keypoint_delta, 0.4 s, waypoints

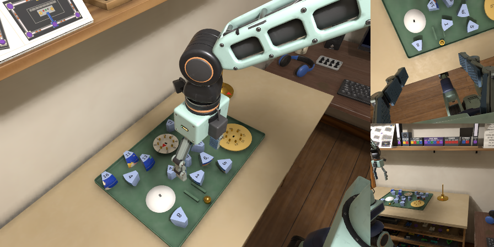R 17 495 368, -3 100 6, 68 -2 73, 106. Base. Camera 791, -2 72 70, 100 3 0

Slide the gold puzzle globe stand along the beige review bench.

R541502636509498565467494490 B500500500
